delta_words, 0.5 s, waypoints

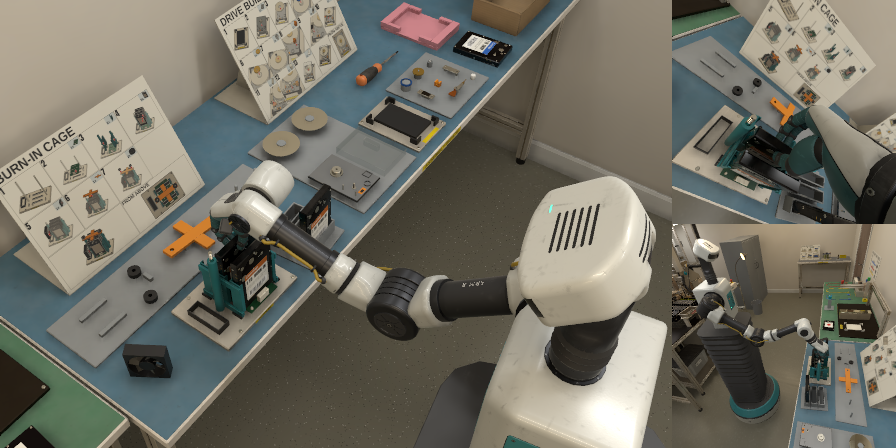R -196 1130 971, 5 100 -2, -82 6 57, 14, tips 15 32 124, 23 61 125, 6 61 125, -10 42 56, -22 42 51. Base. Camera 2154, 1 74 67, 100 -1 0

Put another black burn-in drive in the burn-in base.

R right 1 tipaway 0 open 6t500497500i500502500m500502500r500500500l500500500 B500500500
